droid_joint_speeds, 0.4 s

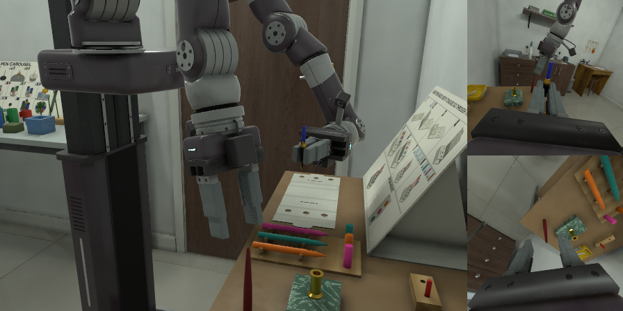R joints 25 24 49 100 -1 -8 2, 381 -340 938, 24 -11 -97, 45 89 1, 50. L joints -12 68 63 17 -91 -91 -148, 416 -113 974, -23 -97 0, -97 23 1, 11. Torso joints 837. Camera 560 -763 1170, -38 88 -29, 92 40 0

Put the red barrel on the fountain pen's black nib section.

[0.00, 0.85, -0.32, -0.77, 0.05, 0.75, -0.06, 0.69, 0.00, -0.01, 0.01, 0.00, 0.00, 0.00, 0.00, 1.00, 0.000]
